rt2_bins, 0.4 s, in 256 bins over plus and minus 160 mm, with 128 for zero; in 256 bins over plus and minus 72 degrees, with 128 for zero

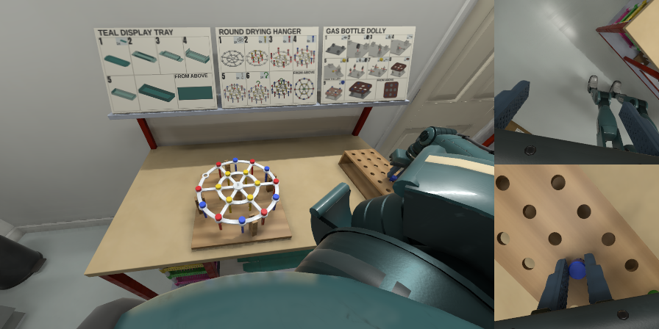R 105 -808 938, 10 -19 -98, -87 -49 1, 20. L 406 398 1162, 0 0 -100, 0 -100 0, 110. Base. Head -37 42. Camera 96 -51 1413, 59 -45 -67, -61 -79 0

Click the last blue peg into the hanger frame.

0 130 131 184 128 128 128 254 128 128 128 128 128 128 0 128 128 128 128 128
